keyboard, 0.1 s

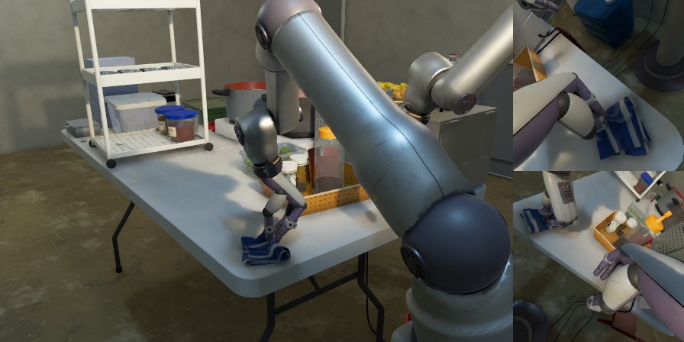R 278 346 899, 12 98 -18, -57 21 79, 44, tips 16 21 137, 25 81 138, 5 81 137, -15 82 134. L 33 454 885, -31 94 -12, -88 -33 -34, 0, tips 16 -34 135, 22 -49 136, 6 -50 137, -12 -52 134. Camera 481, -1 32 95, 100 3 0

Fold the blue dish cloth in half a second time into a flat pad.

L> d2 f1 w1 q3
